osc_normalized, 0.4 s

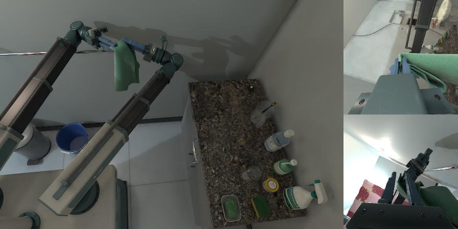R 637 -373 1356, 32 91 26, 36 14 -92, 26. L 618 -327 1346, -67 -71 21, -32 1 -95, 8. Camera -75 -443 2075, 43 -12 -90, -11 -99 7

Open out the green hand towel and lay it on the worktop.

[-0.023, 0.055, 0.002, 0.004, 0.001, 0.014, 0.46, 0.000, 0.000, 0.000, 0.000, 0.000, 0.000, 0.90]
